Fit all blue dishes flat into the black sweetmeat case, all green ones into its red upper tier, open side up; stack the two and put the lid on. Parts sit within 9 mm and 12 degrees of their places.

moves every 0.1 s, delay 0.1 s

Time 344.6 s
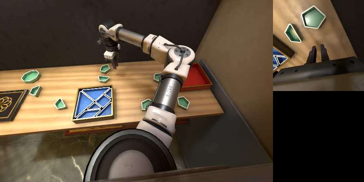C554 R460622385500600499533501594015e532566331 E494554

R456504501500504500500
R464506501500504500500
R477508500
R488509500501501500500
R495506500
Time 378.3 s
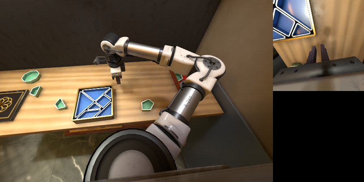C554 R468622354500600500484500599015e549567322 E494554

R448501493500507500500e459497525
R448500493500507500500
R448499493500507501500
R448499494500507501500
R448499494500507500500
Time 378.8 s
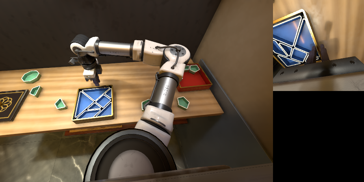C554 R439622350500600499498501600015e525565334 E494554

R447500494501507500500
R447500494501506501500
R447499494500506501500
R447498494500507500500
R446500494500507500500
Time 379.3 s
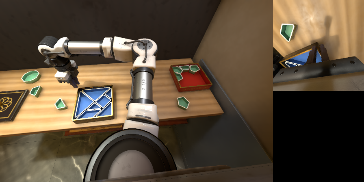C554 R410621347500600499510501599015e497564338 E494554

R446501493500507501500
R447501494501507501500
R448500495501507500500
R448500494500507500500
R447501493500507501500
